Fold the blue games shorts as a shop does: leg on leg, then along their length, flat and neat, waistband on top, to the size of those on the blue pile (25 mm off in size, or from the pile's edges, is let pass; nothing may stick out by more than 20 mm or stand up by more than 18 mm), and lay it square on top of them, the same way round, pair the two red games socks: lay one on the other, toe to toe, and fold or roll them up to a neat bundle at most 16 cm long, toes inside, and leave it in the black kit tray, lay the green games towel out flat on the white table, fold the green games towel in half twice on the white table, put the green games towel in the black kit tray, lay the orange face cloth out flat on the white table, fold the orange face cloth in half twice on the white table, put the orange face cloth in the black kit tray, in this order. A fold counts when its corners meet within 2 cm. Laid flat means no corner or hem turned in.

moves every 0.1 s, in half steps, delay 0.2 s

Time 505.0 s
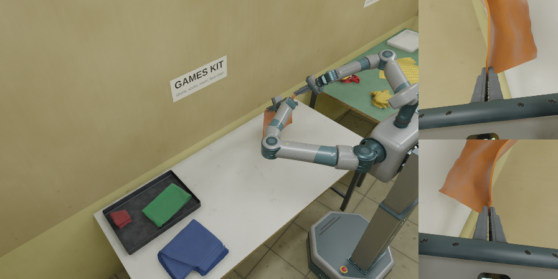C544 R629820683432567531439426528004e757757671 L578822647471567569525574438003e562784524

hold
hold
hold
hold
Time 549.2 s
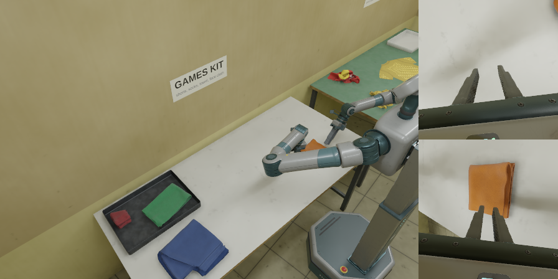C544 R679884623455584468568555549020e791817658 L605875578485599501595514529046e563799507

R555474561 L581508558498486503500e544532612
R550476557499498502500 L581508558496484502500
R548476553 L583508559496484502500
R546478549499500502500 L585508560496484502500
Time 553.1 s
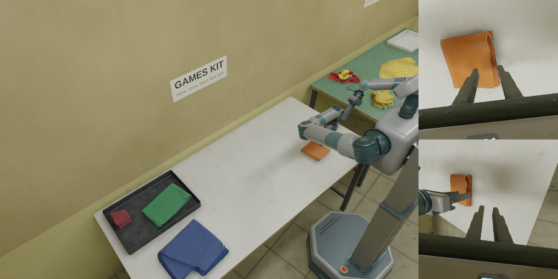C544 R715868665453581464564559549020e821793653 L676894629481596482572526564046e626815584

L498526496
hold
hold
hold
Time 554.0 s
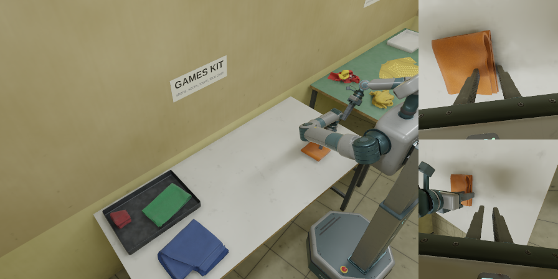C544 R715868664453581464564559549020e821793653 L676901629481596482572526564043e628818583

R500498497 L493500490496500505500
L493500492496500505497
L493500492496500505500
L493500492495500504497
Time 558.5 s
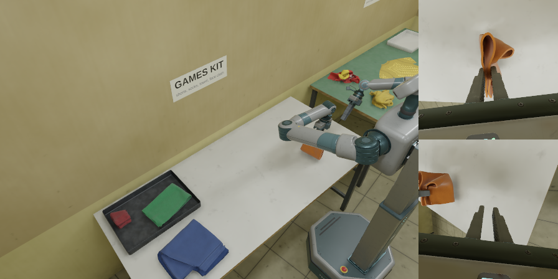C544 R715868664453581464564559549020e821793653 L654865609489599491575514565015e591797567

L478454483502502497500
L479458484502502497500e474470481
L484470488
L489478492
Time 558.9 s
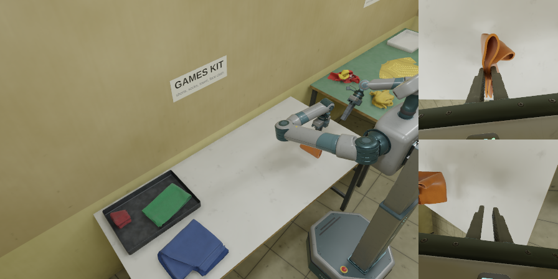C544 R715868664453581464564559549020e821793653 L650858607491599492576512564015e587794564

L496488495501500498500
hold
hold
L500498497
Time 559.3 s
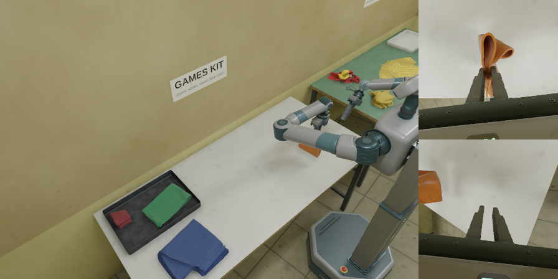C544 R715868664453581464564559549020e821793653 L648854606492599493576511564015e584791562

hold
hold
hold
hold
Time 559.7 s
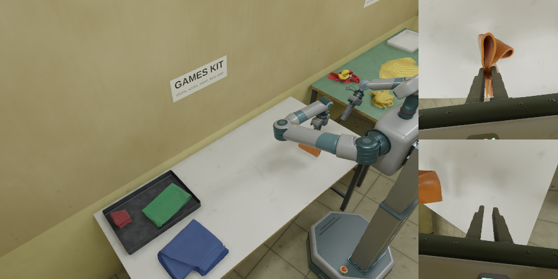C544 R715868664453581464564559549020e821793653 L648854606492599493576510564015e584791562

hold
hold
B500501500
B500505500
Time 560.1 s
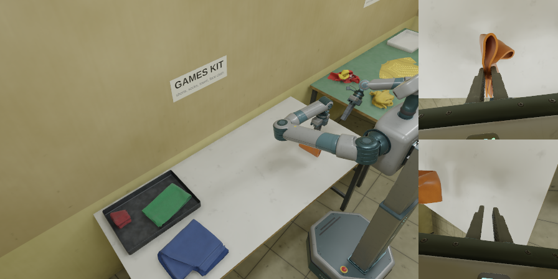C544 R715868664453581464564559549020e821793653 L648854606492599493576510564015e584791562

B500510500
B500517500
B500523500
B500528500
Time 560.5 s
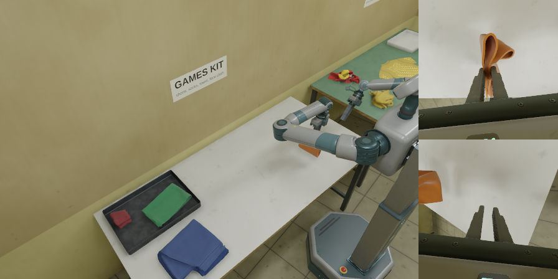C544 R714868664453580464564559549020e820793652 L647854605492599493576511564015e582791560

B500533501
B500539501
B500543500
B500548500
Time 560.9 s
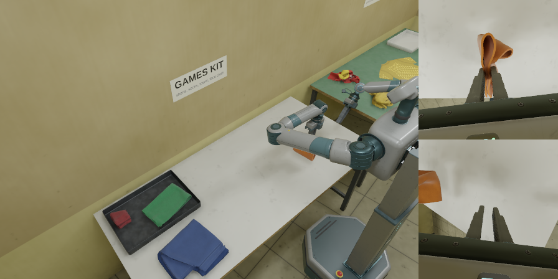C544 R703868656453581464564559549020e810793645 L637854597492599493576511564015e572791553

B499552500
B499556500
B500560501
B500564501
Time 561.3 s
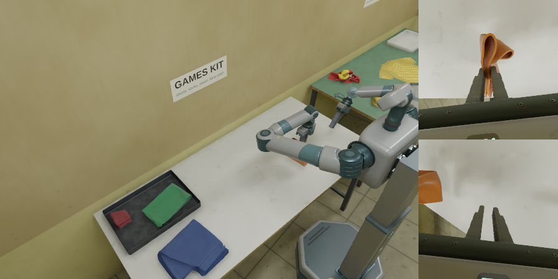C544 R684868642453581464564559549020e788793629 L618854583492599493576511564015e551791537

B500566500
B500568500
B500570501
B499571501
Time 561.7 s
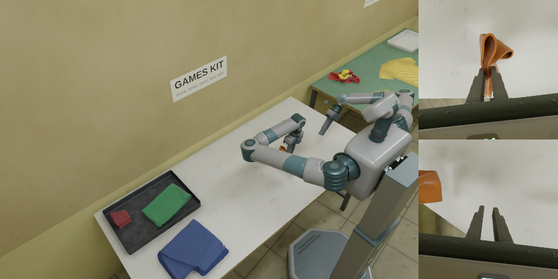C544 R661868625453581464564559549020e764793611 L595854566492599493576510564015e527791519

B499572501
B500573500
B500573500
B499572501
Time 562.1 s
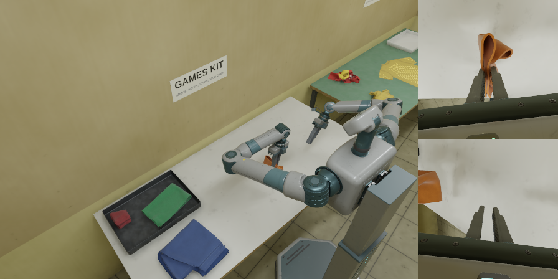C544 R639868608453581464564559549020e745793597 L572854549492599493576510565015e508791505

B499571501
B500569500
B500567500
B500565501
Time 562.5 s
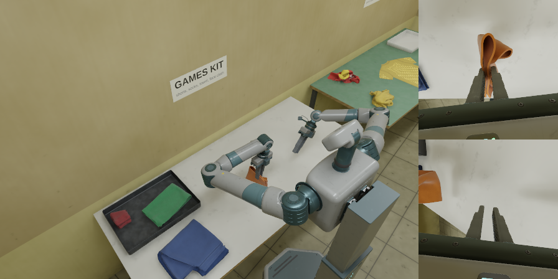C544 R613868589453581464564559549020e719793578 L547854530492599493575510565015e483791485

B500563501
B500559500
B500555500
B499551501
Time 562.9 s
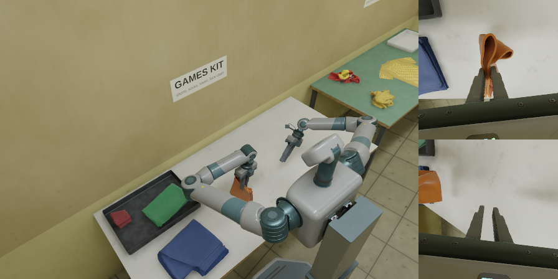C544 R590868571453581464564559550020e696793561 L523854512492599493575510565015e460791468

B499547501
B500542500
B500538500
B500532500
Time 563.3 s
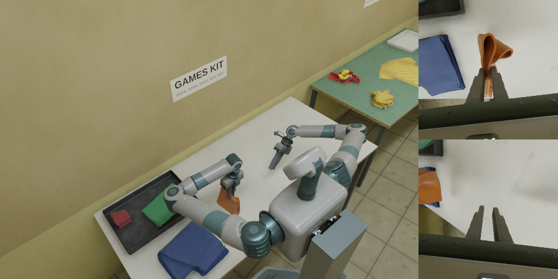C544 R569868556453581464564559550020e674793544 L503854497492599493575510565015e438791451

B500527500
B500521500
B500515500
B500509500
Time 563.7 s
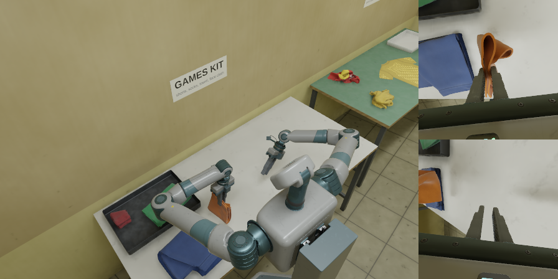C544 R558868548454581464564559550020e664793537 L492854489492599493575510565015e428791443

hold
hold
hold
hold
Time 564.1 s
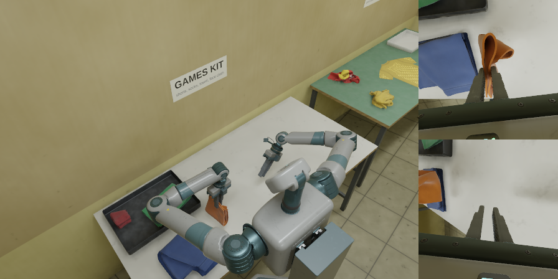C544 R556868546454581464564559550020e662793536 L489854487492599493575510565015e426791442

hold
hold
hold
hold
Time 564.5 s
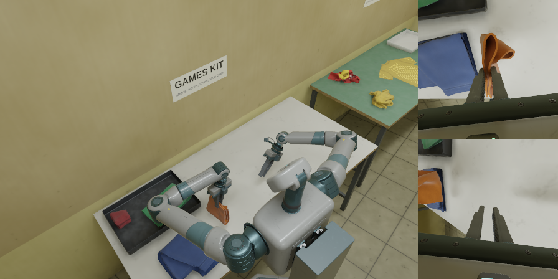C544 R556868546453581464564559550020e662793536 L490854487492599493575511565015e426791442

R501498498
hold
hold
hold
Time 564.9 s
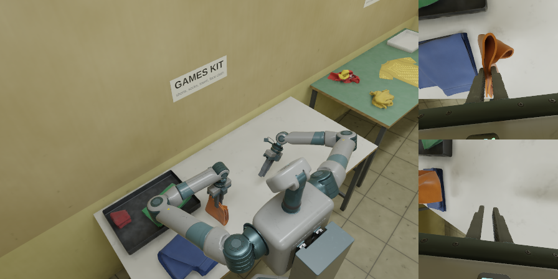C544 R556868546453581464563559550020e662793536 L490854487492599493575510565015e426791442

hold
hold
hold
hold
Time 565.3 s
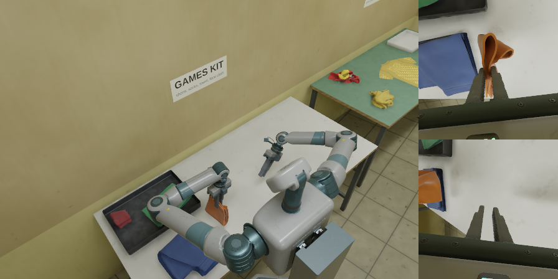C544 R556868546453581464564559550020e662793536 L490854487492599493575510565015e426791442

hold
hold
hold
hold
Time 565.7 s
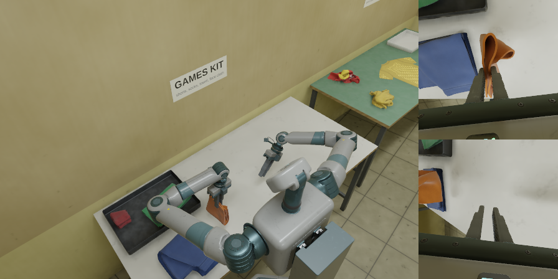C544 R556868546453581464564559550020e662793536 L490854487492599493575510565015e426791442

hold
hold
hold
hold
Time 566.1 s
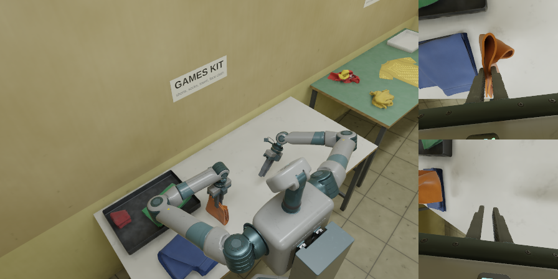C544 R556868546453581464564559550020e662793536 L490854487492599493575510565015e426791442

hold
hold
hold
hold
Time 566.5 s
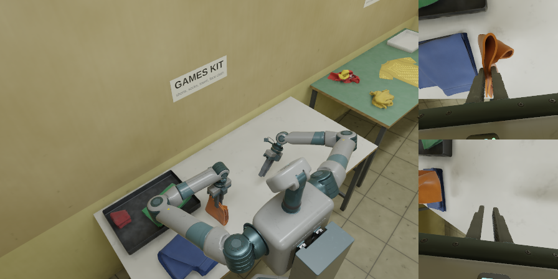C544 R556868546453581464564559550020e662793536 L490854487492599493575510565015e426791442

hold
hold
hold
hold
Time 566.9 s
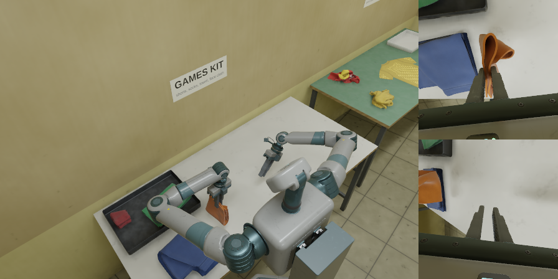C544 R556868546453581464564559550020e662793536 L490854487492599493575510565015e426791442

hold
hold
hold
hold
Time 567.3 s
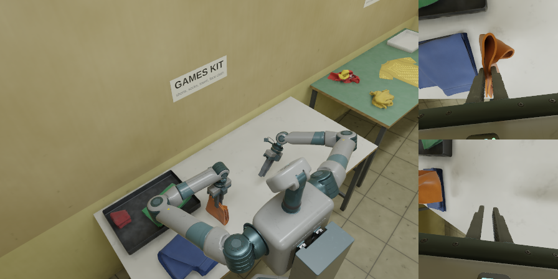C544 R556868546453581464564559550020e662793536 L490854487492599493575510565015e426791442

hold
hold
hold
hold
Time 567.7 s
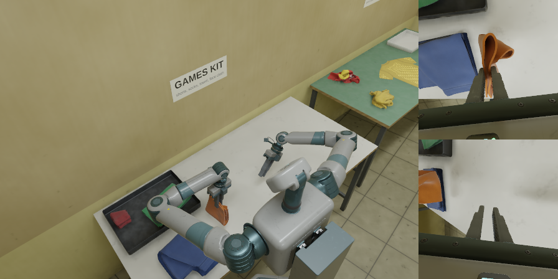C544 R556868546453581464564559550020e662793536 L490854487492599493575510565015e426791442

hold
hold
hold
L496496499
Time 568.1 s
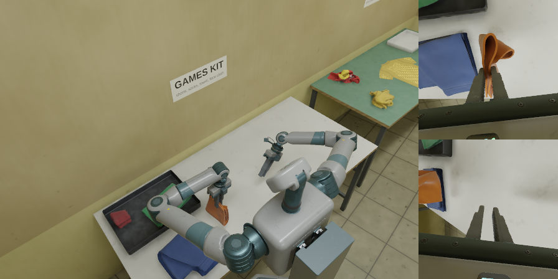C544 R556868546453581464564559550020e662793536 L490854487492599493575510565015e426791442

L488494499
L477488500
L464484501
L450480503501500498500
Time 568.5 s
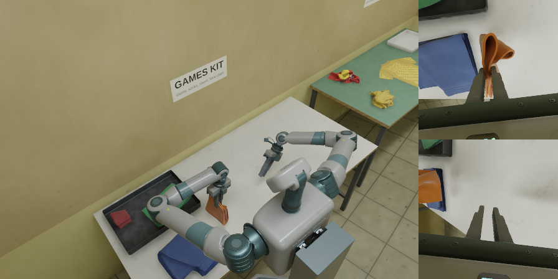C544 R556868546453581464563559550020e662793536 L489854487492599493575510565015e426791442

L442478501
L434478500501502498500
L433478499
L430480500
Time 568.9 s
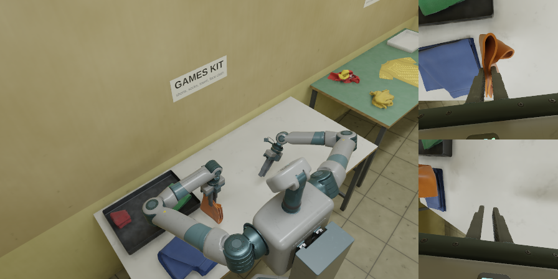C544 R556868546453581464563559550020e662793536 L481851488493600493575510565015e422788437

L428484498
L427488497503500500500
L422490496
L419492494502502501500
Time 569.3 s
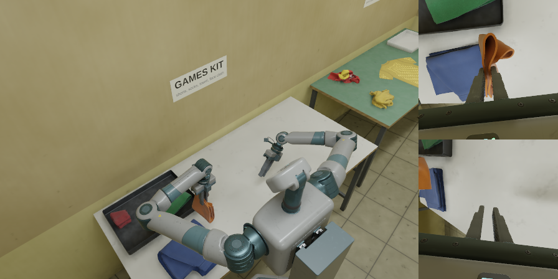C544 R556868546453581464563559550020e662793536 L469848488493600494576509564015e417785430

L416492494502502501500
L412494494
L408494493
L404494490
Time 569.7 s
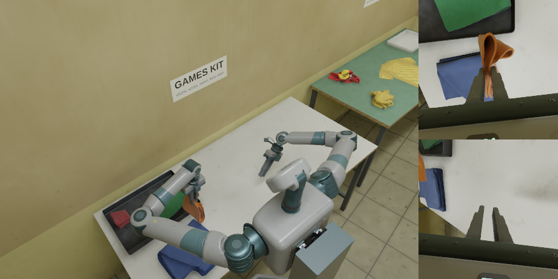C544 R556868546453581464563559550020e662793536 L453847488493600495577509564015e411783420

L401494488500502500500e481484455
L400494487
L398496485
L399496484502502501500
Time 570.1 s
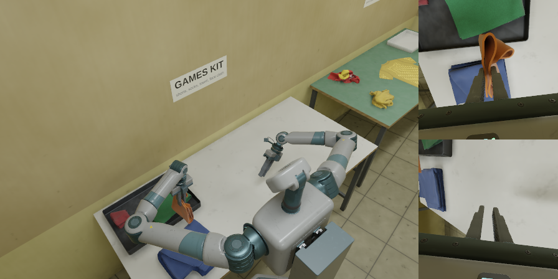C544 R556868546453581464564559550020e663793536 L439846487494600494577509563015e408782414

L398496483
L399496481
L401496478
L404498477
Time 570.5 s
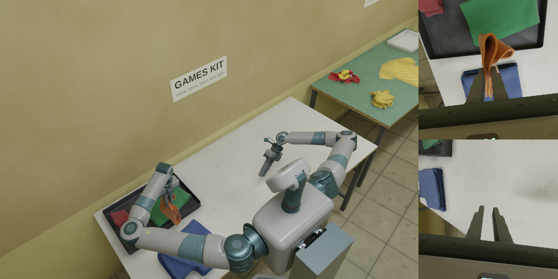C544 R556868546453581464564559550020e663793536 L422846485494600495578508563015e406780406

L408498476
L412498474502502501500e494492475
L415498473e494490478
L419500471500502503500
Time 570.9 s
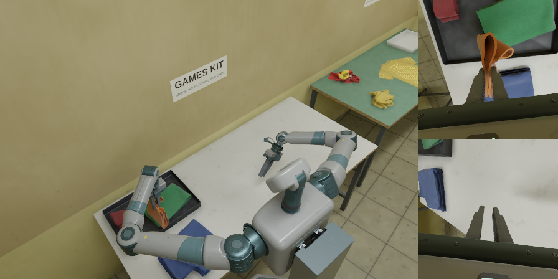C544 R556868546453581464564559550020e663793536 L404846481494600495578508562015e404779399

L420504470
L422508471
L423512469499502502500
L423514469
